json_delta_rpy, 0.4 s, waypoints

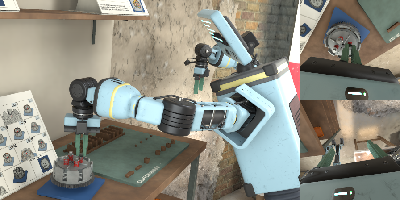R 417 -359 192, 0 0 -100, 11 -99 0, 100. L 469 589 123, 0 0 -100, -84 -54 0, 9. Base. Camera -226 1566 602, 42 -88 -24, -89 -45 9

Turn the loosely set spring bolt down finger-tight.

{"right": {"position": {"x": -0.1, "y": 0.1, "z": -0.2}}, "left": {"position": {"x": -0.5, "y": 0.8, "z": 0.0}, "rotation": {"roll": 0.0, "pitch": 0.0, "yaw": -17.0}, "grip": 0.00}}
